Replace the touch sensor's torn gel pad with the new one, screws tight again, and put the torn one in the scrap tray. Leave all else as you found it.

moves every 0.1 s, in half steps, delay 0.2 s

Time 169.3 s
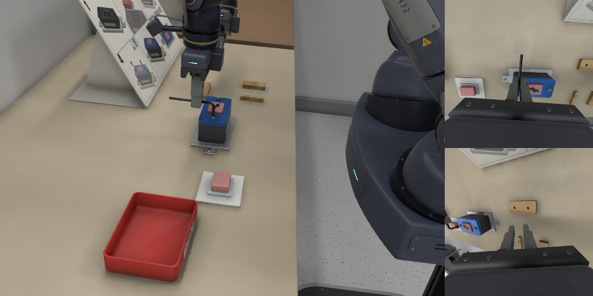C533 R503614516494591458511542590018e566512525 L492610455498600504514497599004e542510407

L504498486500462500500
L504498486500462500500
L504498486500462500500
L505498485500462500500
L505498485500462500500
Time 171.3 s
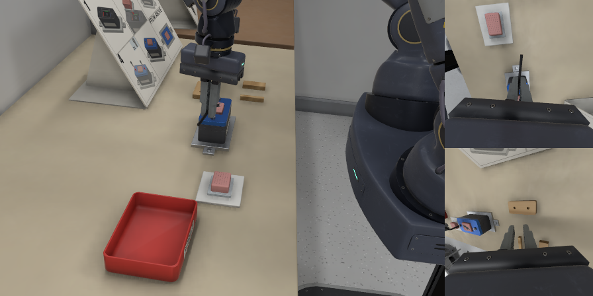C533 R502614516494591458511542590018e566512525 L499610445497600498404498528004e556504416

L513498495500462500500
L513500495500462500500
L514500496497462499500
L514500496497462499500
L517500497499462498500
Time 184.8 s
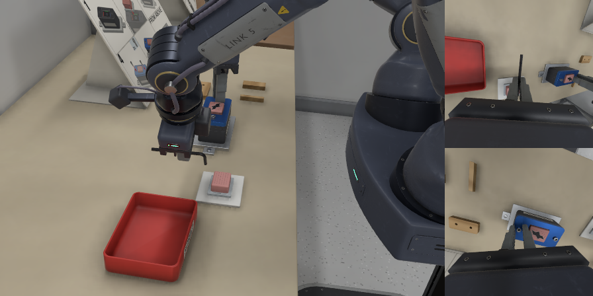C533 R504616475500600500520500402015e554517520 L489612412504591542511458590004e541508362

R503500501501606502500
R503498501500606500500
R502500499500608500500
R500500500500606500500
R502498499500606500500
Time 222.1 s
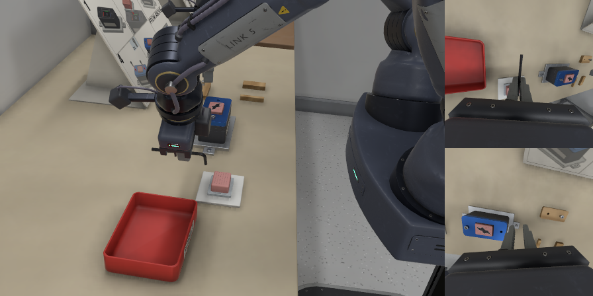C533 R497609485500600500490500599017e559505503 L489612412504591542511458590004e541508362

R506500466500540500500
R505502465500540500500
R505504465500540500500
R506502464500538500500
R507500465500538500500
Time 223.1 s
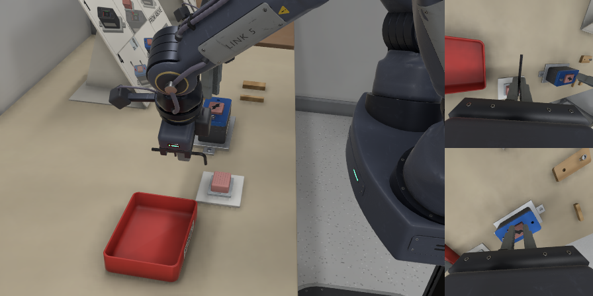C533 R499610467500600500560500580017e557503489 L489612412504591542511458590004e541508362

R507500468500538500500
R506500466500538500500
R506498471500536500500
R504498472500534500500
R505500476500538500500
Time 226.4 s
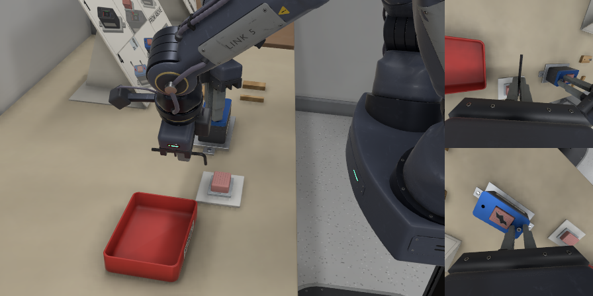C533 R501616454500600500553500415017e559504460 L489612412504591542511458590004e541508362

hold
R501498502
hold
hold
hold
R501498502500500500494
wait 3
R501500502500500500496
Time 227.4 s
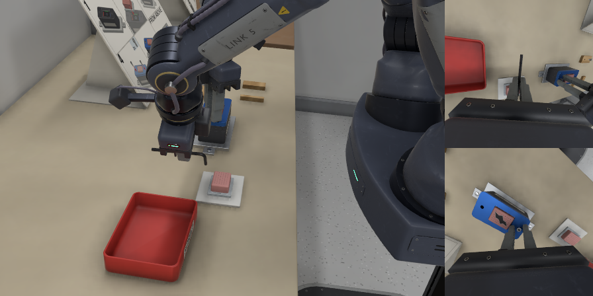C533 R501616454500600500551500414017e559504460 L489612412504591542511458590004e541508362

R501500502500500500497
R501500502
hold
R501498502500492500497
R501498502500454500500
R501498502500412500500
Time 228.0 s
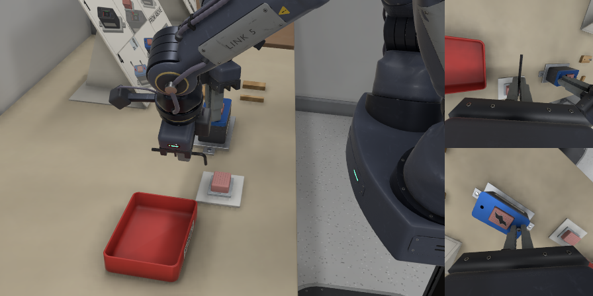C533 R501616454500600500551500414010e559504459 L489612412504591542511458590004e541508362

R501498502500392500500
R501498502498388501500
R501498502498388501500
R501498502498386501500
R501498502500384500500
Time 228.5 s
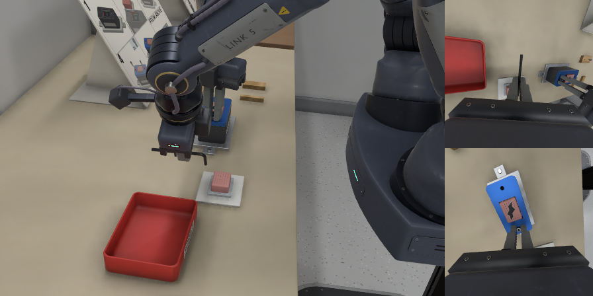C533 R501616454500600500596500471009e557504468 L489612412504591542511458590004e541508362

R501498502500388500500
R501500502500386500500
R501500502498388501500
R501500502498388501500
R501500502500388500500e485514541
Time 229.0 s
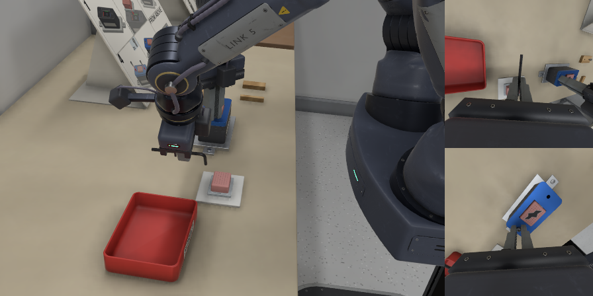C533 R501616454500600500573500569009e554505479 L489612412504591542511458590004e541508362

R501500502500386500500
R501500502500388500500
R501500502500388500500
R501500502500388500500
R501500502500388500500
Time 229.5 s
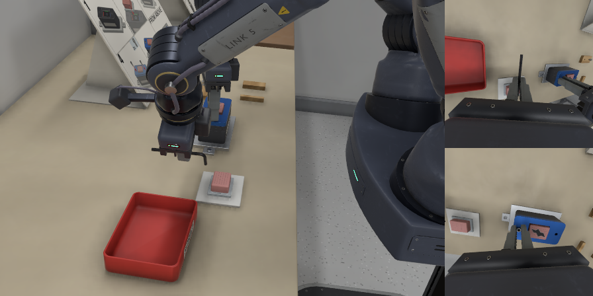C533 R501616454500600500477500597009e551508489 L489612412504591542511458590004e541508362

R502500503501386502500
R502500503501384502500
R502500503500384500500
R502500503500386500500
R499500503500386500500
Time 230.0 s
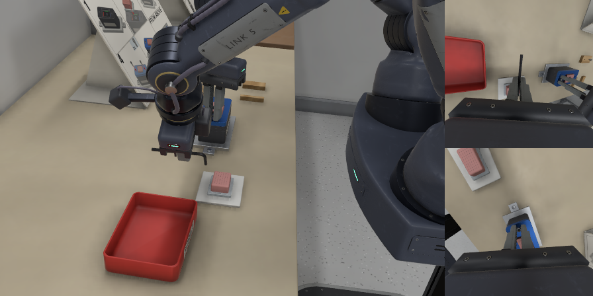C533 R501616453500600500405500531009e548512497 L489612412504591542511458590004e541508362

R499500503500388500500e486528531
R499500503500386500500
R499500503501384502500
R499500503499388503500
R501500502498386501500
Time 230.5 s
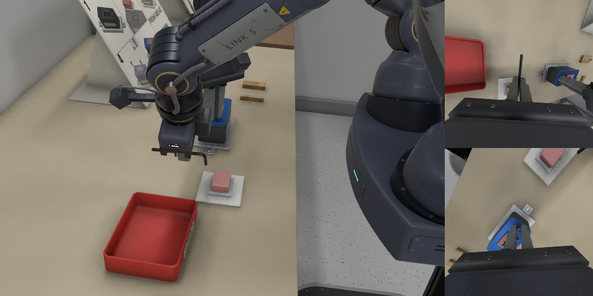C533 R501616454501600500426501432009e545518505 L489612412504591542511458590004e541508362

R501500502500386500500
R501500502501388502500
R501500502501392502500
R501500502500434500500
R501500502500474500500
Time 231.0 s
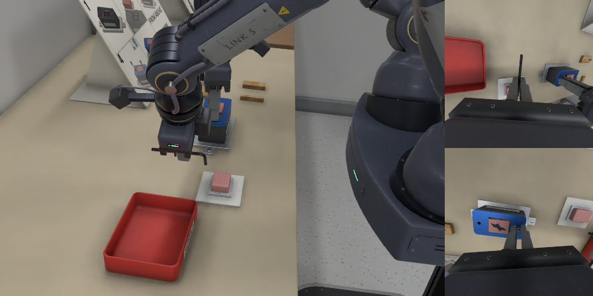C533 R501616454500600500520500402009e543524511 L489612412504591542511458590004e541508362

hold
hold
R501500502500502500506
hold
hold
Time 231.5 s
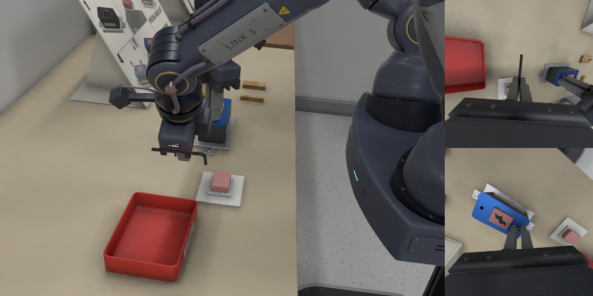C533 R501616454500600500549500413009e542526512 L489612412504591542511458590004e541508362

hold
R504498500500508500500
R504498500500544500500e500496496
R502500499500582500500
R502500499500602500500
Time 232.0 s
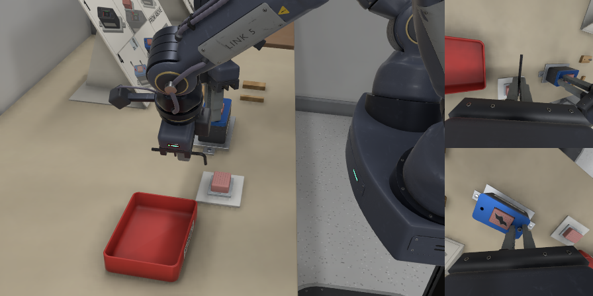C533 R501616454500600500543500410015e543526513 L489612412504591542511458590004e541508362

R503498501500606500500
R503498501500608500500
R501498502500604500500
R500498500502608499500
R502500499502608499500
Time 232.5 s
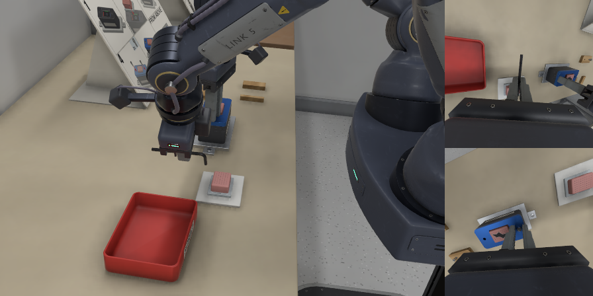C533 R501616454500600500454500411015e544520508 L489612412504591542511458590004e541508362

R503500501501604502500e507484480
R503498501501606502500
R503498501500606500500
R502498499500606500500
R502498499500608500500
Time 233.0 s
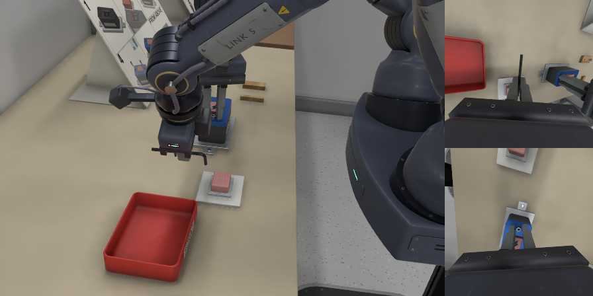C533 R501616454500600500401500489015e547515502 L489612412504591542511458590004e541508362

R502498499500606500500
R503498501500606500500
R503500501500606500500
R503500501500606500500
R501498502500608500500
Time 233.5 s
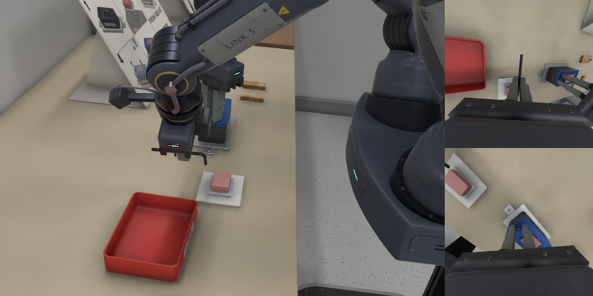C533 R501616454500600500435500576015e549510494 L489612412504591542511458590004e541508362

R501498502500606500500
R503498501501604502500
R503500501500606500500
R502498499500606500500
R500498500500608500500e508494470
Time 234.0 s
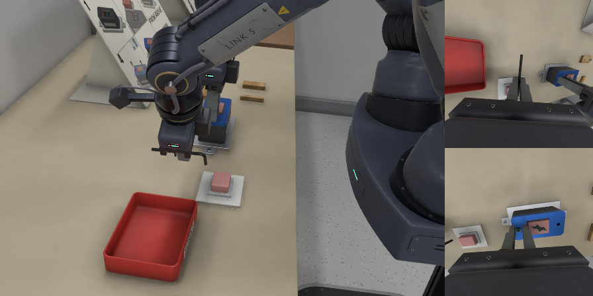C533 R501616454500600500526500596015e552506485 L489612412504591542511458590004e541508362

R503498501500606500500
R504498502500608500500
R503498501501604502500
R502500499501604502500
R502500499500606500500
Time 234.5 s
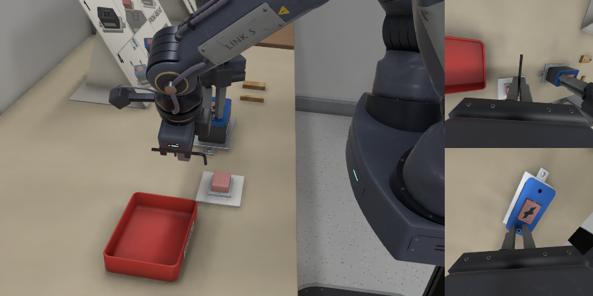C533 R501616454500600500595500531015e555504476 L489612412504591542511458590004e541508362

R503500501500606500500
R503498501500606500500
R503500501500604500500
R501498502501598502500
R501498502501564502500
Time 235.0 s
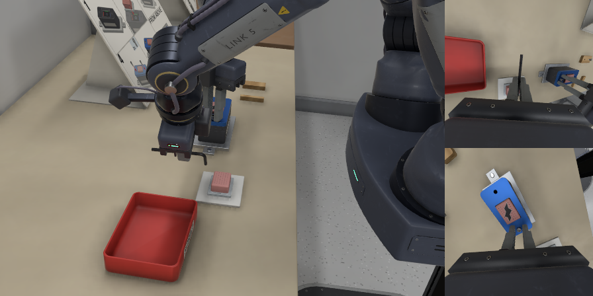C533 R501616454500600500579500439015e557504465 L489612412504591542511458590004e541508362

hold
hold
hold
R503498501500500500500
R503498501499502498495
hold
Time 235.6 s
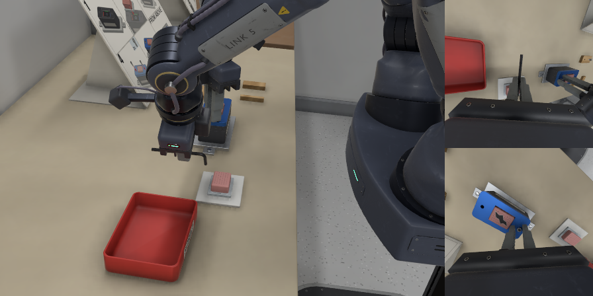C533 R501616454500600500551500414015e559505459 L489612412504591542511458590004e541508362

hold
hold
R502500503501500502497
hold
R502500503500492500500
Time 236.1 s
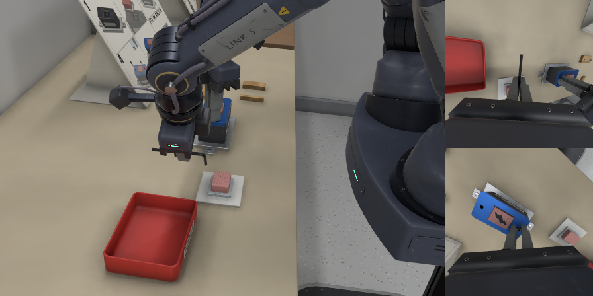C533 R501616454501600500550499414009e559505459 L489612412504591542511458590004e541508362

R502500503500452500500e491498528
R502498503500412500500
R502498503500392500500
R502500503500386500500
R502500503500384500500
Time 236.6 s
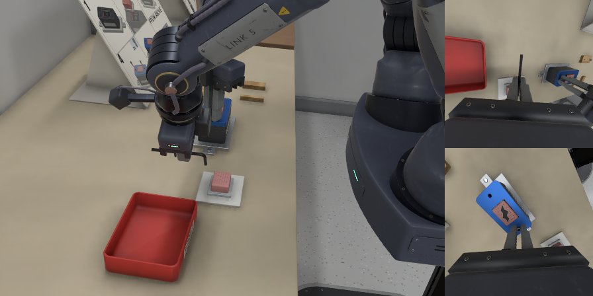C533 R501616454500600500581500442009e558504464 L489612412504591542511458590004e541508362

R502500503500386500500
R502500503500386500500
R502500503500386500500
R502500503500386500500
R502500503500384500500
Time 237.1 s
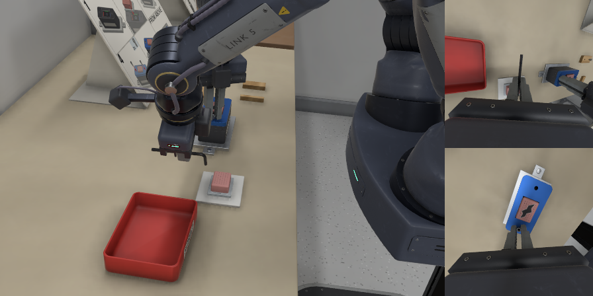C533 R501616454500600500591500541009e555504475 L489612412504591542511458590004e541508362

R502500503500386500500
R501500502500384500500
R501500502500388500500
R501500502500386500500
R501500502500386500500
